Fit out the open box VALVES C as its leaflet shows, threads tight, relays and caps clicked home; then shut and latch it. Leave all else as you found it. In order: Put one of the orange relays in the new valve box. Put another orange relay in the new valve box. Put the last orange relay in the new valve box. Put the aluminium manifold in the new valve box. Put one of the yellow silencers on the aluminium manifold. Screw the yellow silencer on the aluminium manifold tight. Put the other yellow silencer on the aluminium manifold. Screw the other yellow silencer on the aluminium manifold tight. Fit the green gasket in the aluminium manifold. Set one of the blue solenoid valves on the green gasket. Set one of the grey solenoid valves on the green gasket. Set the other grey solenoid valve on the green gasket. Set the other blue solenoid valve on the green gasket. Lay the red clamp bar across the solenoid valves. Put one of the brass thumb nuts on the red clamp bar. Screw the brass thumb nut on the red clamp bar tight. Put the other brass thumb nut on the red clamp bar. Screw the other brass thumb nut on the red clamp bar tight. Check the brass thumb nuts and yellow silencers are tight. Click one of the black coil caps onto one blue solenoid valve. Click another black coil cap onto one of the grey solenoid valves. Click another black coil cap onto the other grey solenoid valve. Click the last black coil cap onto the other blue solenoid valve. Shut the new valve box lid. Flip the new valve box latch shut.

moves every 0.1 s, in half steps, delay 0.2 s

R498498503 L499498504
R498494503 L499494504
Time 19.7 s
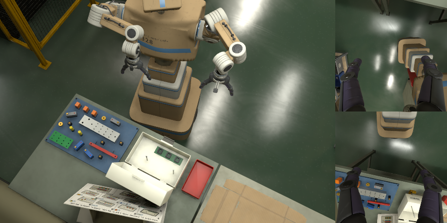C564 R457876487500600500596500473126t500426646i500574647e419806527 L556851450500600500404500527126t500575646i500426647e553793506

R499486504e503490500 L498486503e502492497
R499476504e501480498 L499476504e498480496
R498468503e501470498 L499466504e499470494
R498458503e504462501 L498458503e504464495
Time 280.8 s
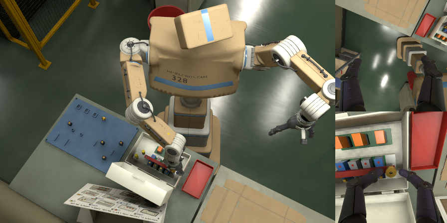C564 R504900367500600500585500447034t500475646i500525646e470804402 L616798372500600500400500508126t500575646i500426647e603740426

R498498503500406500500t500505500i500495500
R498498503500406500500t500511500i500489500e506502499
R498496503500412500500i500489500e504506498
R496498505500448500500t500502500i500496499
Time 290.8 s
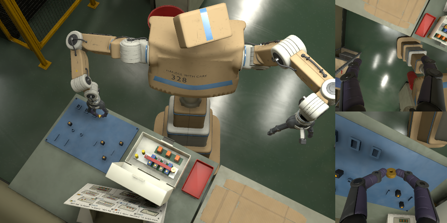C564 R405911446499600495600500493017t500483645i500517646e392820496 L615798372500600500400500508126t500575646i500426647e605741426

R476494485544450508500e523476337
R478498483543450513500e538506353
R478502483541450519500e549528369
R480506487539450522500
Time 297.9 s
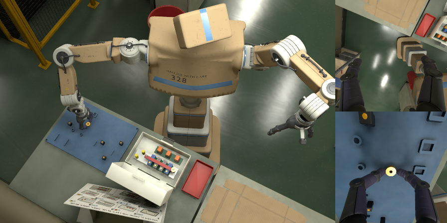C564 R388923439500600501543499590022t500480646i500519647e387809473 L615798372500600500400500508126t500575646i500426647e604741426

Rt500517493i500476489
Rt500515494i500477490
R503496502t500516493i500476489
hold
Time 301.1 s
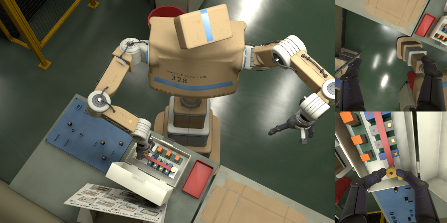C564 R471893385500600500429500429017t500483645i500517646e429799408 L615798372500600500400500508126t500575646i500426647e604741426

R500504503500500503500
R499506502
R499508502499500504500
R499508502
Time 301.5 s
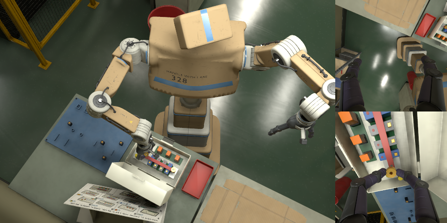C564 R471894385499600500429499429017t500483645i500517646e430800407 L615798372500600500400500508126t500575646i500426647e604741426

R500506503500500503500
R500506503
R500508503
R499508502
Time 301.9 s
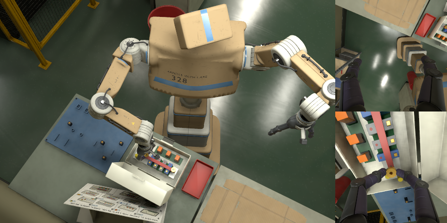C564 R471896385497600501429498429017t500483645i500517646e432801406 L615798372500600500400500508126t500575646i500426647e604741426

R498506503
R498504503
R500504503
R500506503
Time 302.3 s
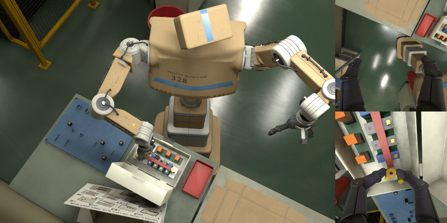C564 R471898385497600501429498429017t500483645i500517646e432802406 L615798372500600500400500508126t500575646i500426647e604741426

R499504502
R499502502
hold
R500498503
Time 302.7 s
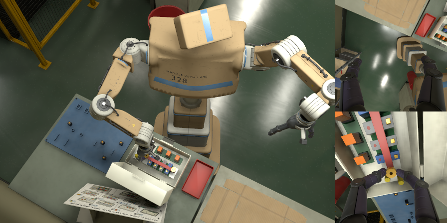C564 R471900385497600501429498429017t500483645i500517646e432803406 L615798372500600500400500508126t500575646i500426647e604741426

hold
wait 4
R500498503500548500500
R500496503500594500500t500523489i500466482
R500498503500610500500t500528484i500459474e500504500
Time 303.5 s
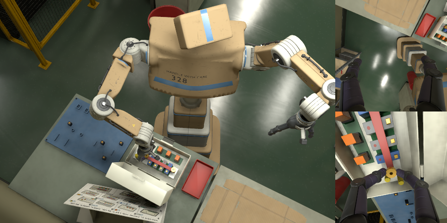C564 R471900385497600501426498433017t500483645i500517646e432803406 L615798372500600500400500508126t500575646i500426647e604741426

R499498502500612500500t500529484i500458473
R499496502499612502500e500500500
R499496502499612502500e500496500
R499498504500612500500
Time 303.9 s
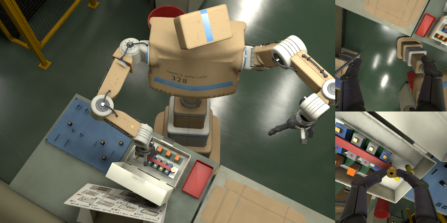C564 R471900385498600503400498509016t500484645i500517646e432805406 L615798372500600500400500508126t500575646i500426647e604741426

R499498504500610500500
R499496504500612500500e493504502
R499496504500608500500
R499498504500612500500
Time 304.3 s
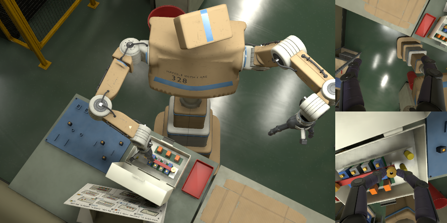C564 R471900385501600503440498580016t500484645i500517646e430807407 L615798372500600500400500508126t500575646i500426647e604741426

R499498504500612500500e492506504
R501496506500610500500e497496500
R502496504500610500500
R502498504500610500500e495508504
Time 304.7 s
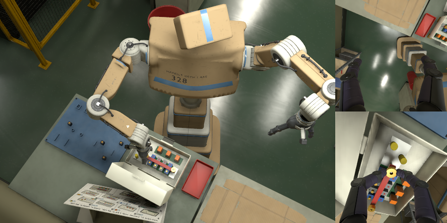C564 R471900385503600501521498598016t500484645i500517646e427808408 L615798372500600500400500508126t500575646i500426647e604741426

R502498504500612500500e500500500
R502496504500610500500
R502496504500610500500e504498498
R503498502501612498500
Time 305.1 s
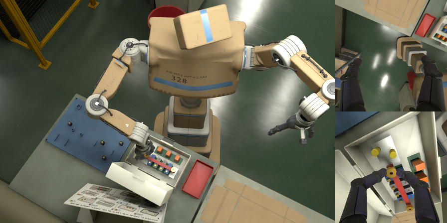C564 R471900385503600499586498550016t500484645i500517646e426808409 L615798372500600500400500508126t500575646i500426647e604741426

R503498502500612500500e508496496
R503496502500612500500e508492496
R503496502500610500500e513492492
R502498501500610500500e512494494
